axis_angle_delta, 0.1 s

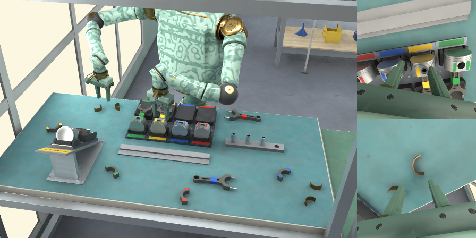R 404 -272 62, -1 0 -100, 17 -99 0, 50. L 418 126 128, 0 0 -100, 12 -99 0, 50. Base. Camera 1541 1127 1152, -64 -51 -57, -63 78 1

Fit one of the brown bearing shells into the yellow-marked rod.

right position: -0.1 0.0 -0.1; rotation: -0.87 -0.48 0.13 0.1
left position: 1.4 1.8 0.5; rotation: -0.04 -0.04 -1.00 13.5
base: 0.0 0.0 0.0
